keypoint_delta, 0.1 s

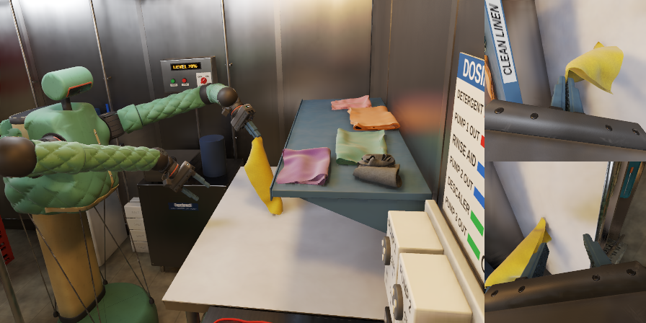R -205 617 1390, 72 69 2, -69 72 -2, 60. L 25 450 1527, 53 68 -51, -48 74 47, 3. Base. Camera 1646, -3 34 94, 100 8 0

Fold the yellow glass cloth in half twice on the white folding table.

R500500500500500500500500500 L484514514501503503506496500 B500500500
